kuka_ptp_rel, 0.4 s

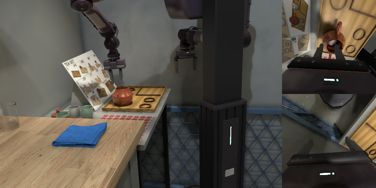R joints -4 1 -14 99 1 -95 14, 421 -138 132, 0 0 -100, 0 100 0, 110. L joints 70 57 -105 94 -61 -10 -81, 406 301 131, -6 -2 -100, -45 -89 4, 38. Torso joints 929. Base. Camera -1028 701 515, 89 -33 -30, -37 -93 -7

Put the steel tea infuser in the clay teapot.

R: PTP_REL {A1 0.02, A2 -0.06, A3 0.14, A4 -0.32, A5 -0.04, A6 0.27, A7 -0.11}
L: PTP_REL {A1 -0.54, A2 12.16, A3 -2.50, A4 1.07, A5 2.16, A6 3.05, A7 -1.93}
L: GRIP(55.7)
SET_torso({t1 1.6})
